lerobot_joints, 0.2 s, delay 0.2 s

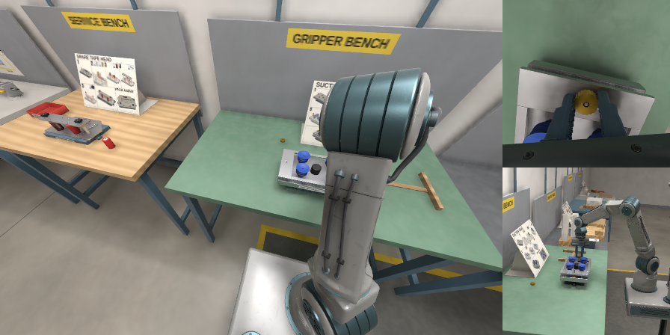R joints -37 23 -62 110 23 60 38, 485 -95 106, 0 0 -100, -95 -31 0, 25. Torso joints 400. Base. Head 14 49. Camera -1 169 589, 64 16 -75, 25 -97 0
{"j1.pos": -37.4, "j2.pos": 23.1, "j3.pos": -61.7, "j4.pos": 110.4, "j5.pos": 23.2, "j6.pos": 60.2, "j7.pos": 37.7, "grip.pos": 23, "t1.pos": 400.0, "forward.pos": 0.0, "left.pos": 0.0, "turn_left.pos": 0.0, "pan.pos": 14.4, "tilt.pos": 48.8}

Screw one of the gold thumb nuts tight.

{"j1.pos": -41.3, "j2.pos": 26.9, "j3.pos": -68.4, "j4.pos": 110.5, "j5.pos": 28.3, "j6.pos": 62.1, "j7.pos": 63.6, "grip.pos": 0, "t1.pos": 400.0, "forward.pos": 0.1, "left.pos": 0.0, "turn_left.pos": 0.0, "pan.pos": 14.3, "tilt.pos": 48.8}
